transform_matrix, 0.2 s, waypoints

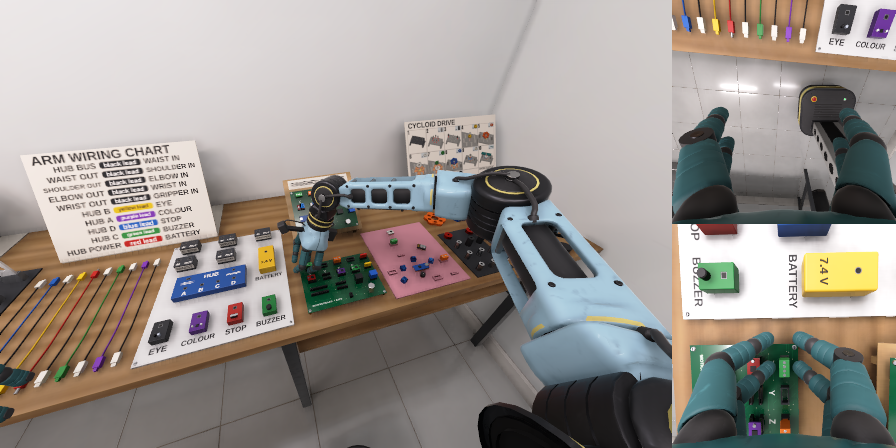R 532 -86 842, 3 36 -93, 100 -9 -1, 18, tips 19 -18 131, 19 17 131, -19 18 131, -19 -18 131. L 333 360 991, 0 0 -100, 0 -100 0, 112, tips 19 66 131, 19 -66 131, -19 -66 131, -19 66 131. Base. Camera 133 -29 1301, 72 -27 -63, -35 -94 0
right matrix: 0.083 0.996 0.025 0.532 0.927 -0.087 0.364 -0.086 0.365 -0.007 -0.931 0.842; gripper: 0.018; thumb: 0.019 -0.018 0.131; index: 0.019 0.017 0.131; middle: -0.019 0.018 0.131; ring: -0.019 -0.018 0.131
left matrix: 1.000 0.000 -0.002 0.333 0.000 -1.000 0.000 0.360 -0.002 0.000 -1.000 0.991; gripper: 0.112; thumb: 0.019 0.066 0.131; index: 0.019 -0.066 0.131; middle: -0.019 -0.066 0.131; ring: -0.019 0.066 0.131
base: 0.000 0.000 0.000

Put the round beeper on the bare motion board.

right matrix: 0.087 0.996 0.028 0.532 0.926 -0.091 0.367 -0.086 0.368 -0.006 -0.930 0.845; gripper: 0.020
left matrix: 1.000 0.000 -0.001 0.333 0.000 -1.000 0.000 0.360 -0.001 0.000 -1.000 0.991
